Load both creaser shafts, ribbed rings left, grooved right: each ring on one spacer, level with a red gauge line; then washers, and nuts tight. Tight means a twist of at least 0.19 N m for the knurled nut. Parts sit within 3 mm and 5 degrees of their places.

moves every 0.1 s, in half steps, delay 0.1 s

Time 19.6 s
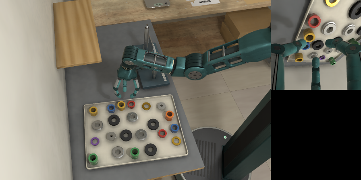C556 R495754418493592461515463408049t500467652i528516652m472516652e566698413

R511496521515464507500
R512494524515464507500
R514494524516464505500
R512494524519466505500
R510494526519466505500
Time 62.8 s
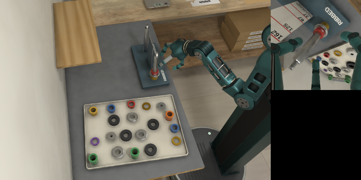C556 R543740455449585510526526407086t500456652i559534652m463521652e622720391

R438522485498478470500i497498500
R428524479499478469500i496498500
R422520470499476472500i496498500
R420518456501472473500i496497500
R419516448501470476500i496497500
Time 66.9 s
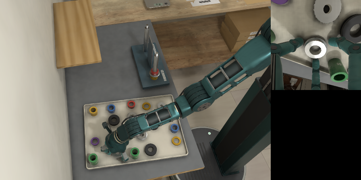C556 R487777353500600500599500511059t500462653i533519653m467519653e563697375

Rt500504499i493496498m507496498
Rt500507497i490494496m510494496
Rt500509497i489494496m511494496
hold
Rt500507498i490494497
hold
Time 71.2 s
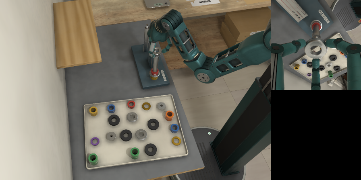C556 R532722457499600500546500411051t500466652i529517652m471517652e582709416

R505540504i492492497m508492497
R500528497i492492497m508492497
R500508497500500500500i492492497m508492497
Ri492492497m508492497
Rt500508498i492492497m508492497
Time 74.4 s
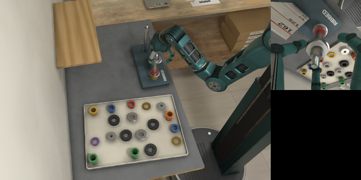C556 R532739458482598504533510406066t500468651i553530652m473516651e598717407

R510528497506522528500
R510528497508522526500
R510528497509520527500
R508532496511520529500
R507548498510514526500
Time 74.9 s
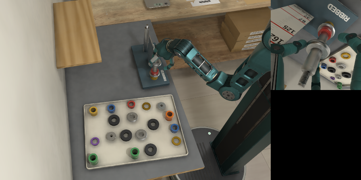C556 R532746458459590516511522403066t500468651i553531652m473515651e612720398

R507564498510508520500
R507562498506504512500
R507546498
R507526498
hold
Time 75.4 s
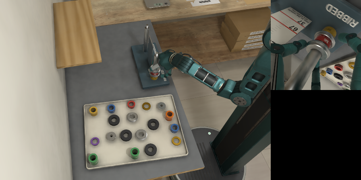C556 R532758458449583523503528404065t500469651i553531652m474515651e618720394

hold
hold
R506500499t500505499m506496498
R507496498t500499500m501500500
R512478494i501501500m499500500
R522462492t500499500i502501500m499501500
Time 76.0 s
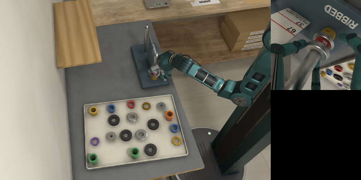C556 R532759458449583523503528404067t500467652i553531652m472516652e619720394

R549462480t500499500i503502500m499501500
R568474464500498497500t500488500i505503500m490506500
R550484445497488490500t500487500i503502500m487507500
R520494432495480484500t500489500i500500501m489506500
R491502427496474479500i497498500
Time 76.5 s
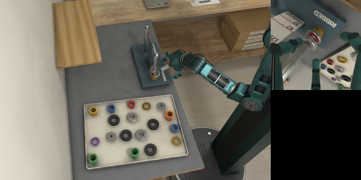C556 R544751448452585519509527404086t500456652i557533652m463521652e630719388

R475508428497472475500t500498501i496498501
R465508427497470475500i496498500
R464508426497470475500i496498500
R465510425496468476500i496498500
R464510422497468478500i496497500
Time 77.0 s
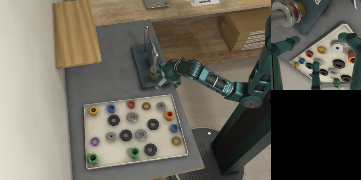C556 R537753428469595507539519410086t500453653i552530652m460523652e623720393

R461510419499468479500i495497500
R459512415500466480500i495497500
R456512413499466482500i496498500
R454510409499466484500i496498500
R453512403501464486500i496498500
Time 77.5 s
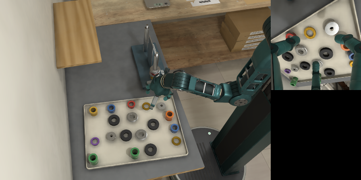C556 R527757405486599500567509427082t500453653i546527653m460523652e608719394

R454514399503466487500i496498500
R456514397501468488500i497498500
R456514397502468491500
R457514399499468494500
R460512395500470497500
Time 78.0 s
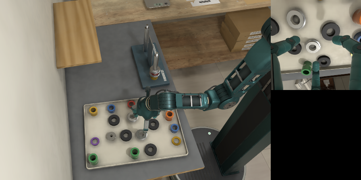C556 R515760378497600501587503451078t500452653i542524653m460523652e593716386

R464512393500472497500
R468512397500474497500
R476512413498480499500
R485510438497486500500
R492504468497492500500
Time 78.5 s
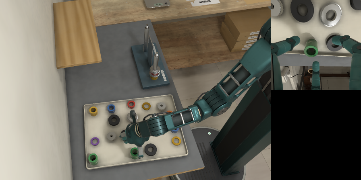C556 R507764354500600501596500471078t500452653i542524653m460523652e583711377

hold
hold
hold
R499514502t500503500i498499500m502499501
R496528502t500509500i493496500m507496501
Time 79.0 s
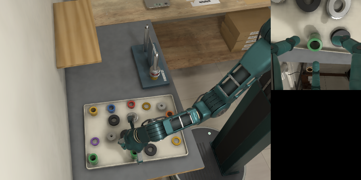C556 R506764350500600500597500474078t500453653i542524653m459523652e582710376

R498530503t500512500i490494500m510494500
R499524502t500511500i489494500m510494500
R502516501t500503499i496498499m504498499
Rt500507498i492496498m508495498
R500500500t500501500i499500500m501500500
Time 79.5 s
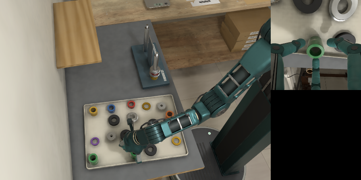C556 R506771351500600500597500474054t500465652i531518652m470517652e582710376

Rt500504499i496498499m504498499
Rt500499501i500500501m499501501
Rt500502500i497498500m503499500
Rt500503501i498499501m502499501
Rt500509500i493496500m507496500
Rt500506500i496498500m504498500
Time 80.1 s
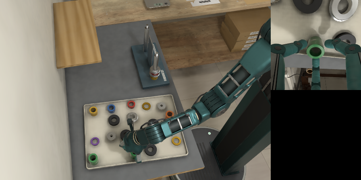C556 R506771351500600500597500474041t500472652i525515652m475514652e582709376

Rt500503499i495497499m505497499
Rt500504498i492496497m508495497
Rt500505497i491495496m509495496
R500494500t500508497i490494496m510494496
R500482500t500507498
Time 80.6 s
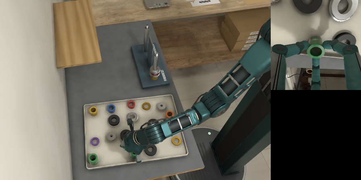C556 R506770351500600500597500474035t500474651i522513652m478513652e582710376

R500466500i491495497
R500452500
R500448500t500506498i492495497m508495497
R500454500i491495496m509494496
R500468500t500508497i490494496m511494496
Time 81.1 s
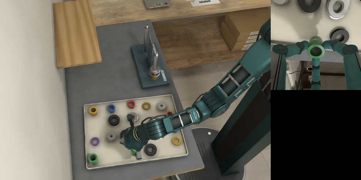C556 R506759351500600500597500474035t500475652i522513652m478513652e582709376

hold
hold
hold
R503496525500504500500
R507492553500510500500
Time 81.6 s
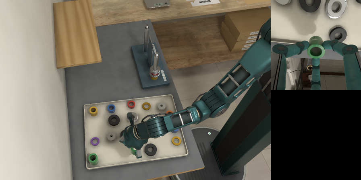C556 R506757352500600500596500473034t500475652i522513652m478513652e582710376

R512488580500514500500
R514482597500516500500
R517478602500518500500
R520476602501518498500
R521472600503520500500
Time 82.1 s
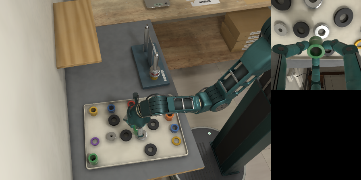C556 R510752377500600499591500459034t500475652i522513652m478513652e587714386

R523466598503520500500
R524462597501520498500
R522458596500520500500
R521456594500520500500
R520454592501520498500
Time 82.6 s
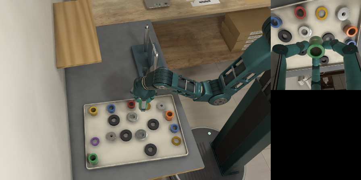C556 R516742403500600499582500443034t500475652i522513652m478513652e589715394

R520450592501518498500
R519450590501518498500
R517448589501518498500
R518446587500518500500
R520442586500518500500
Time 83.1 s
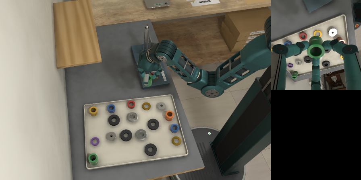C556 R521728427500600499571500430034t500475652i522513652m478513652e584712403

R520438586501518498500
R522440586501518498500
R528446585503516500500
R531458577503514500500
R531474564501512498500
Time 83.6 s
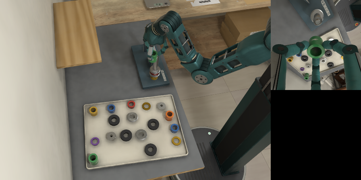C556 R528714450500600500559500419034t500475652i522513652m478513652e577706416

R525502550500510500500
R519526535500508500500i490493496m510493495
R511542516
R505542504i490493496m510493495
R501528498i490493496m510493496
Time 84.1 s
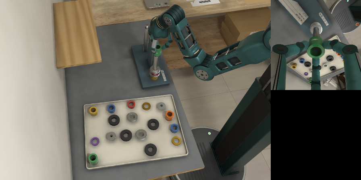C556 R533720458500600500555499416034t500475652i522513652m478513652e582708418

Ri491493496m510493496
R500500500502500501500i491493496m510493496
Ri491493495m510492495
Ri491493495m510492495
R500500500i491493496m510492496
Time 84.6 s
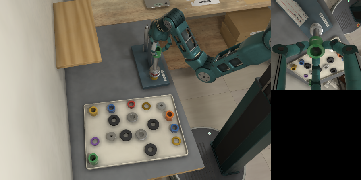C556 R533721458500600500555500416034t500475652i522513652m478513652e583709417

R498502499i491493496m510492495
R498508499i491493496m510492495
R500514500i491493496m510492495
R501526498i491493496m510492495
R500536500i491493496m510492495
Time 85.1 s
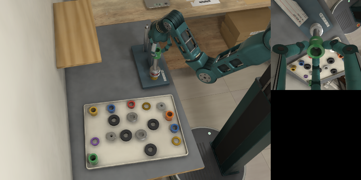C556 R532725458500600500554500416034t500475652i522513652m478513652e584710416

R500552500i491493496m510492495
R500566500i491493496m510492495
R500574500i491493496m510492495
R500572500i491493496m510492495
R500558500i491493496m510492495
